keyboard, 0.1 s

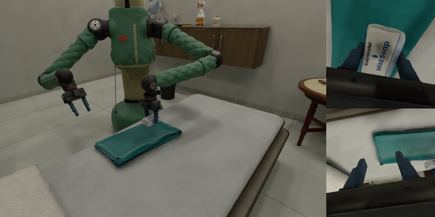R -442 433 867, 43 84 -33, 61 0 79, 58. L -75 499 888, 0 100 0, 73 -1 -69, 61. Camera 614, -1 44 90, 100 2 0

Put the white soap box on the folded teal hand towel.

L> a17 f5 s6 e2 x3
